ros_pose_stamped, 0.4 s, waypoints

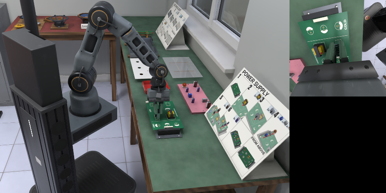R 243 -315 73, -20 -25 -95, -78 63 0, 12. Base. Camera -571 -924 790, 64 55 -53, 67 -74 5
pose: {position: {x: 0.2428, y: -0.3155, z: 0.0734}, orientation: {x: 0.427, y: -0.890, z: 0.070, w: 0.144}}
gripper: {position: 0.0118}
base: {forward: 0.0000, left: 0.0000, turn_left: 0.000}

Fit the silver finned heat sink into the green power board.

pose: {position: {x: 0.2435, y: -0.3150, z: 0.0667}, orientation: {x: 0.423, y: -0.891, z: 0.069, w: 0.148}}
gripper: {position: 0.0268}
base: {forward: -0.0002, left: 0.0000, turn_left: 0.001}
